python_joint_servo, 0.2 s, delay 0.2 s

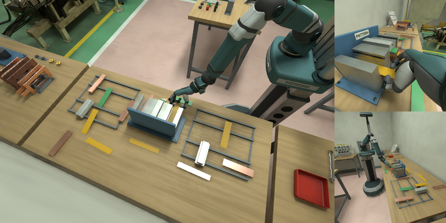R joints -36 56 103 -33 53, 561 406 66, 6 64 -77, 100 -7 2, 14, tips 17 26 107, 18 66 108, 6 44 67. Torso joints 743. Base. Camera 462 870 842, 16 -47 -87, -95 -31 -1
arm.servo_j([-0.625, 0.984, 1.801, -0.571, 0.930])
arm.gripper.move(0.014)
arm.move_thumb(0.017, 0.026, 0.107)
arm.move_index(0.018, 0.066, 0.108)
arm.move_middle(0.006, 0.044, 0.067)
torso.move(0.743)
base.move(0.000, 0.000, 0.000)

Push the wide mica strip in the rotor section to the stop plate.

arm.servo_j([-0.639, 0.999, 1.775, -0.572, 0.952])
arm.gripper.move(0.000)
arm.move_thumb(0.017, 0.028, 0.105)
arm.move_index(0.018, 0.061, 0.107)
arm.move_middle(0.006, 0.044, 0.063)
